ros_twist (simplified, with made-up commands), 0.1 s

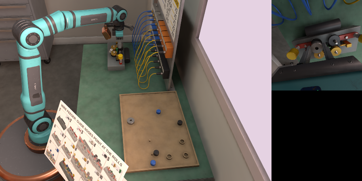R 705 156 93, 0 0 -100, -37 -93 0, 39. Base. Camera 192 -1101 1018, 32 63 -71, 90 -44 2

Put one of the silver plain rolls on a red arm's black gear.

twist: {linear: {x: -0.001, y: 0.001, z: -0.035}, angular: {x: 0.00, y: 0.00, z: 0.00}}
gripper: {position: 0.029}
cmd_vel: {linear: {x: 0.000, y: 0.000}, angular: {z: 0.00}}
